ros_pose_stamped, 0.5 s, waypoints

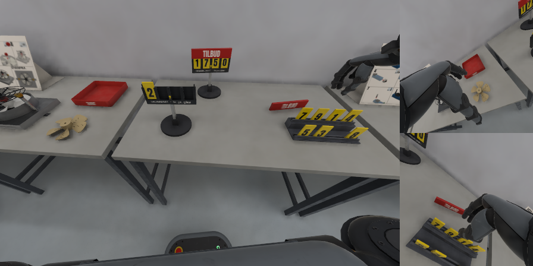R 529 -548 213, 0 1 -100, 99 -14 0, 25, tips 17 26 124, 25 68 125, 6 67 125, -13 40 66. L 469 522 373, 0 0 -100, -100 0 0, 96, tips 17 13 122, 29 -106 123, 6 -107 125, -18 -107 121. Base. Camera 129 -6 459, 67 -5 -74, -8 -100 0
right_pose: {position: {x: 0.5293, y: -0.5480, z: 0.2133}, orientation: {x: -0.756, y: -0.655, z: -0.001, w: 0.003}}
right_gripper: {position: 0.0252}
right_thumb: {thumb_x: 0.0167, thumb_y: 0.0257, thumb_z: 0.1238}
right_index: {index_x: 0.0254, index_y: 0.0675, index_z: 0.1252}
right_middle: {middle_x: 0.0056, middle_y: 0.0673, middle_z: 0.1249}
right_ring: {ring_x: -0.0131, ring_y: 0.0405, ring_z: 0.0664}
left_pose: {position: {x: 0.4692, y: 0.5221, z: 0.3726}, orientation: {x: 0.707, y: -0.707, z: 0.000, w: 0.000}}
left_gripper: {position: 0.0960}
left_thumb: {thumb_x: 0.0169, thumb_y: 0.0126, thumb_z: 0.1220}
left_index: {index_x: 0.0291, index_y: -0.1060, index_z: 0.1235}
left_middle: {middle_x: 0.0056, middle_y: -0.1069, middle_z: 0.1246}
left_ring: {ring_x: -0.0180, ring_y: -0.1070, ring_z: 0.1210}
base: {forward: 0.0000, left: 0.0000, turn_left: 0.000}

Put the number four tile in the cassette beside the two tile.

right_pose: {position: {x: 0.5214, y: -0.6594, z: 0.1860}, orientation: {x: -0.759, y: -0.651, z: 0.001, w: 0.000}}
right_index: {index_x: 0.0253, index_y: 0.0676, index_z: 0.1251}
right_ring: {ring_x: -0.0132, ring_y: 0.0404, ring_z: 0.0665}
left_pose: {position: {x: 0.4694, y: 0.5221, z: 0.3722}, orientation: {x: 0.707, y: -0.707, z: 0.000, w: 0.000}}
